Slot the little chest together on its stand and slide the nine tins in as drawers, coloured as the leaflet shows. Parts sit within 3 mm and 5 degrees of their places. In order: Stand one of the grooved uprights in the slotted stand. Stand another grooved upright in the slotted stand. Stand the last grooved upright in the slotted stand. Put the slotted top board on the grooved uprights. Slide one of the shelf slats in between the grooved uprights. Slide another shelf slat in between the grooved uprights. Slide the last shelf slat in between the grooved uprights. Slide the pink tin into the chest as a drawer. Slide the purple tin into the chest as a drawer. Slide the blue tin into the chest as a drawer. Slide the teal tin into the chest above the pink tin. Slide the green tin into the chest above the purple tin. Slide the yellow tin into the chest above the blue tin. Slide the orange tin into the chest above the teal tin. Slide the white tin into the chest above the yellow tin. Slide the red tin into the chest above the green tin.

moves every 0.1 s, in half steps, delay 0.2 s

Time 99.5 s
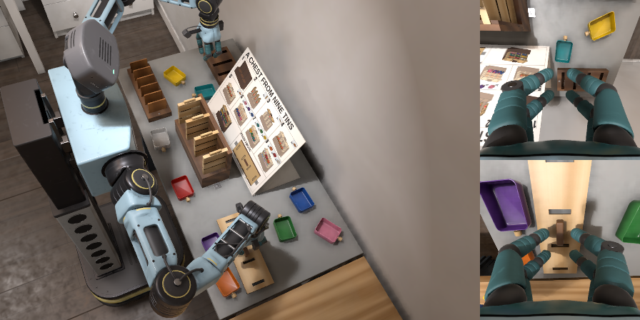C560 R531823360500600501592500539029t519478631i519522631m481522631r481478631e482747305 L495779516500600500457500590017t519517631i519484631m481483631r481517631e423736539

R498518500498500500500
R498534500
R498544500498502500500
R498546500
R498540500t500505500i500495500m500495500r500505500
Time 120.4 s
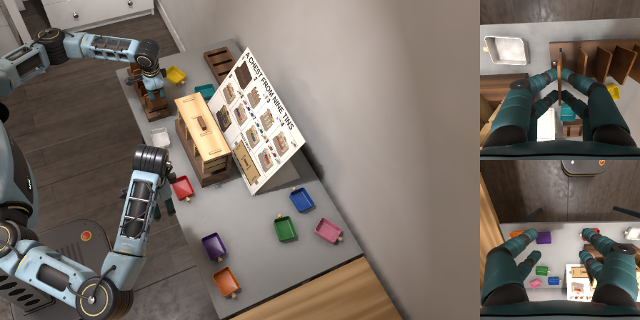C560 R467768367500600500459500591060t519462631i519538631m481538631r481462631e448738298 L450809490503600508464494593000t519506631i519492631m481493631r481507630e372761496

L488504440557546478500
L488504440557548478500
L488504440559548478500
L488506440559548478500
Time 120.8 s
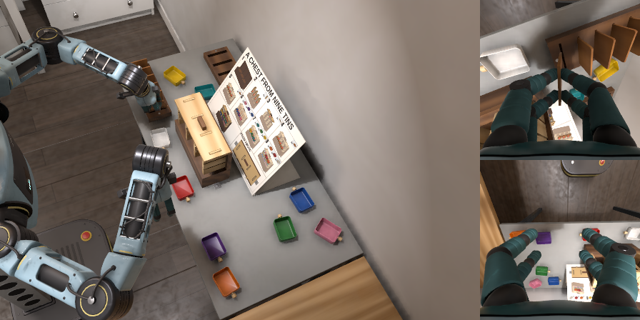C560 R467767367500600500459500591060t519462631i519538631m481538631r481462631e448738298 L449810482520591536485466593000t519506631i519492631m481493631r481507630e370762497

L488506440559546478500
L490506443557546478500
L494508445557546476500e524506484
L500510448559548476500
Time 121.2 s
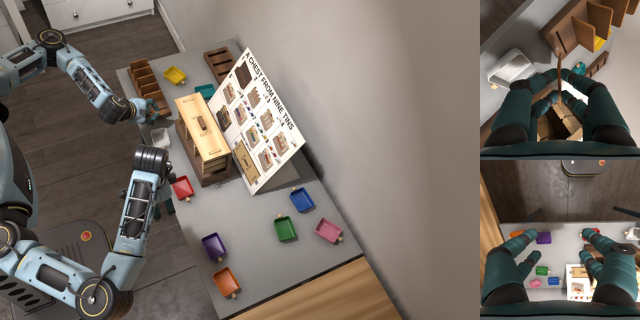C560 R467767367500600500459500591060t519462631i519538631m481538631r481462631e448738298 L448810473540573555502440580000t519506631i519492631m481493631r481507630e371764496

L509512453559548476500
L517512456559546478500
L522514460554544480500
L522514464550542479500t500476485i500535474m500533476r500467475
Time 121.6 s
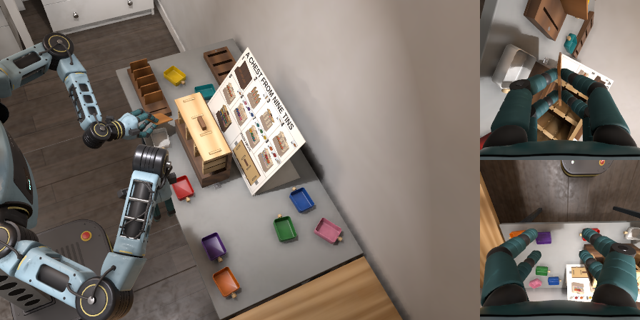C560 R467768367500600500459500591060t519462631i519538631m481538631r481462631e448738298 L449811463567542561512413548000t519506631i519492631m481493631r481507630e376765493

L517512470542536482500
L512508477534528487500e509510489
L510506485525520491500e501514494
L507504489519514494500e496516498
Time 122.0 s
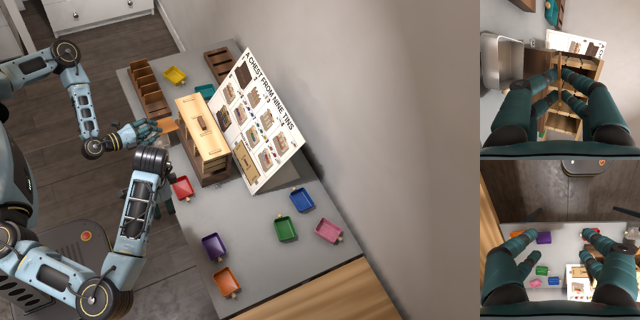C560 R467768367500600500459500591060t519462631i519538631m481538631r481462631e448738298 L454813457585516551509402516000t519506631i519492631m481493631r481507630e380766490

L505502492513510495500e494514499
L503502494508508497500e492514501
hold
hold
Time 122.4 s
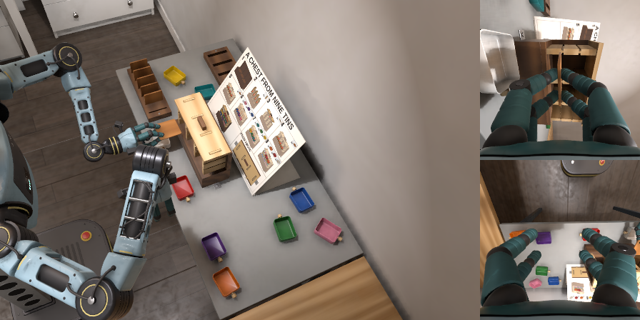C560 R467768367500600500459500591060t519462631i519538631m481538631r481462631e448738298 L455814454589507544506400503000t519506631i519492631m481493631r481507630e380769489

hold
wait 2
L498498500500500498500
L498498502
Lt500477486
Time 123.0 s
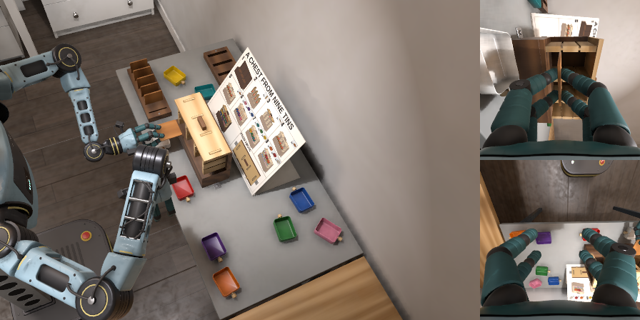C560 R467768367500600500459500591060t519462631i519538631m481538631r481462631e448738298 L456814454591505542505400500000t519506631i519492631m481493631r481507630e379770489

hold
hold
L502498500
L504498500502498500500
L508500501504496500500
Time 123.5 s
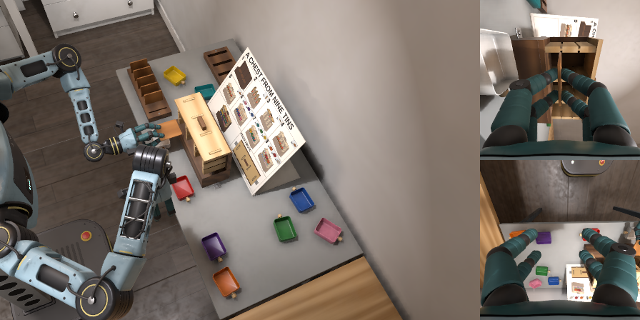C560 R467768367500600500459500591060t519462631i519538631m481538631r481462631e448738298 L456814454591504542504400500000t519506631i519492631m481493631r481507630e379770489

L510500501
L512500503504496498500
L510498503
L510498505
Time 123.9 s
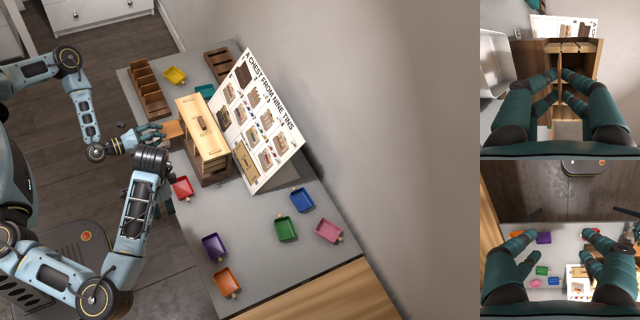C560 R467768367500600500459500591060t519462631i519538631m481538631r481462631e448738298 L457814454590504543505400498000t519506631i519492631m481493631r481507630e380770488

L510498505
L510500505
L510500505
L510500505
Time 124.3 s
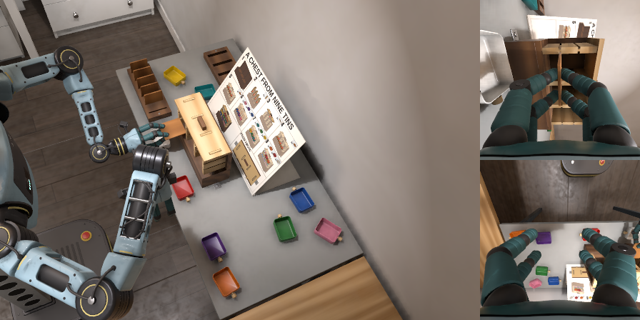C560 R467768367500600500459500591060t519462631i519538631m481538631r481462631e448738298 L460814455590502544504400497000t519506631i519492631m481493631r481507630e381770487

L510498505
hold
L502498502
hold
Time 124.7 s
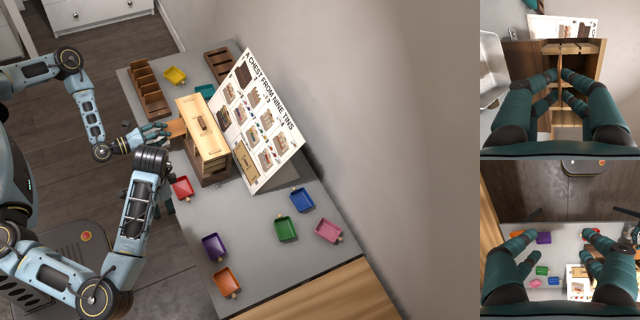C560 R467768367500600500459500591060t519462631i519538631m481538631r481462631e448738298 L462814456590502544504400497000t519506631i519492631m481493631r481507630e381770487

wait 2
L506500503
L513500507
L527500513500502502500
L536498518499502506500
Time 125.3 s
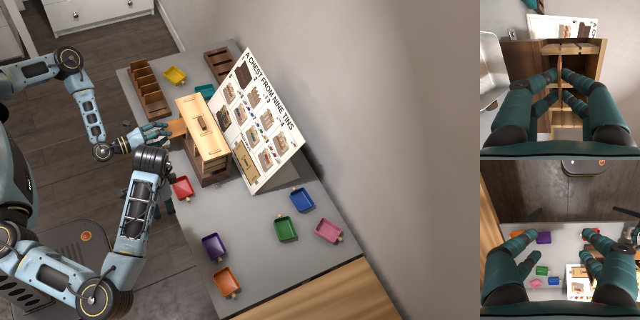C560 R467768367500600500459500591060t519462631i519538631m481538631r481462631e448738298 L462814456590503544504400497000t519506631i519492631m481493631r481507630e381770487

L544498521497502512500
L548498523494502515500
L546498521492502519500
L540496518490500521500
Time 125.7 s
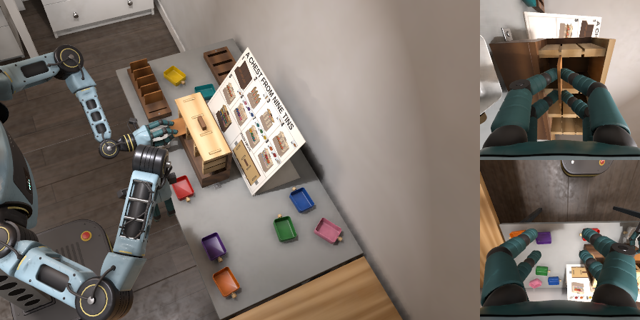C560 R467767367500600500459500591060t519462631i519538631m481538631r481462631e448738298 L468814459590505544507400498000t519506631i519492631m481494630r481507630e382769487

L531496515492500517500
L525498513495500512500e508480499
L517500510497500508500e508484497
L512500505t500478488i500536473m500533477r500467475e506492497
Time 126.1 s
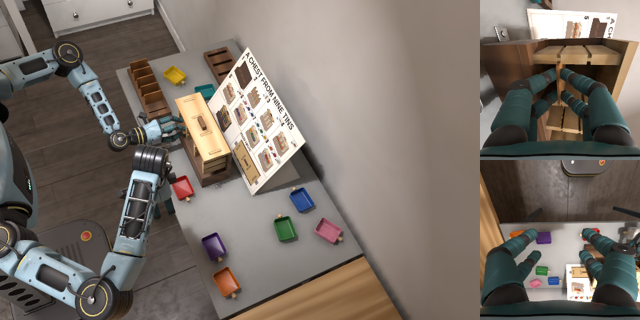C560 R467767367500600500459500591060t519462631i519538631m481538631r481462631e448738298 L475814462589517543517401503000t519505631i519492631m481493631r481507630e383766488

hold
L506500503500500502500
hold
hold
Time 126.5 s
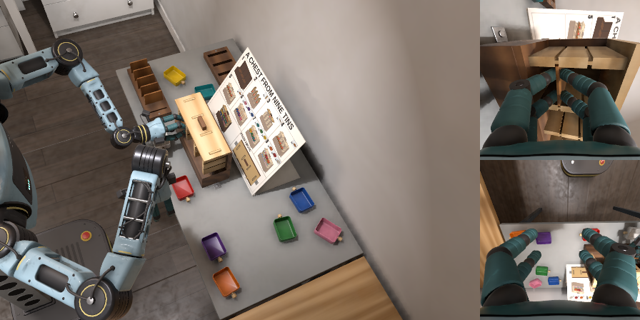C560 R467767367500600500459500591060t519462631i519538631m481538631r481462631e448738298 L477814463588520543520402505000t519505631i519492631m481493631r481507630e383764488

hold
Lt500489495i500521489m500519490r500482490
Lt500501500i500501500m500501500r500501500
Lt500502500i500498500m500498500r500502500
Lt500504500i500496500m500496500r500504500
L502500502t500507500i500494499m500494499r500506500
Lt500507500i500495499r500507500
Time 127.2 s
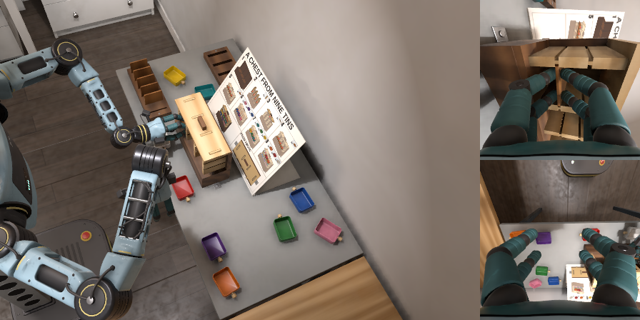C560 R467767367500600500459500591060t519462631i519538631m481538631r481462631e448738298 L477814463588520542520402505000t519507631i519490632m481492631r481508630e383764488

Li500498500m500496500r500506501
Lt500502500r500501501
L492498497
L487498495t500499500r500498500
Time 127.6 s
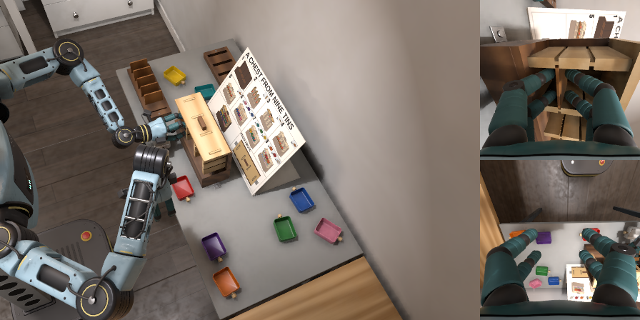C560 R468768367500600500459500591060t519462631i519538631m481538631r481462631e448738298 L478814464588521542521402505013t519514631i519485631m481487631r481515630e383764488

L473498489t500502500i500498500m500497500r500501500
L461498486r500502500
L455498485498498500500m500498500
L461498490496496500500
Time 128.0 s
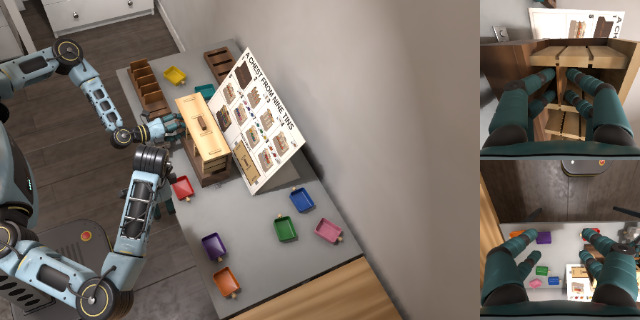C560 R468768367500600500459500591060t519462631i519538631m481538631r481462631e448738298 L476814463588521542521402505014t519515631i519485632m481485631r481515631e383764488

L462498500488488503500
L458498514475476509500
L455496529460462514500
L453494541450452517500
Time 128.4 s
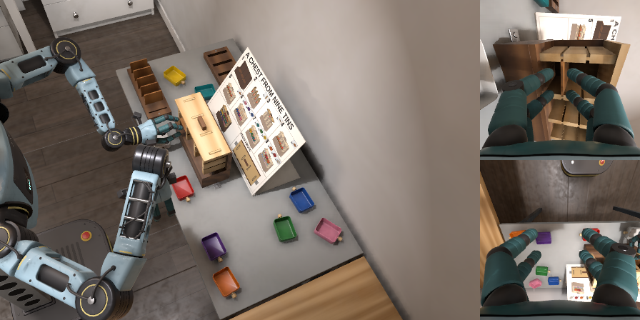C560 R467767367500600500459500591060t519462631i519538631m481538631r481462631e448738298 L469814461587522544521403508018t519517631i519483632m481483631r481517631e381764490

L454494551444446520500
L456492556441444522500
L460490558441444522500e474484521
L465486561439444522500e476478520
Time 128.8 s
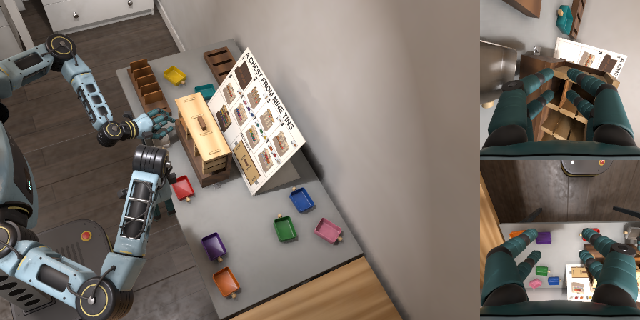C560 R467768367500600500459500591060t519462631i519538631m481538631r481462631e448738298 L461814467572542555523411538018t519517631i519483632m481483631r481517631e377764493

L473484565439444522500
L477480568439442522500
L478480570439444522500
L478480570439444522500
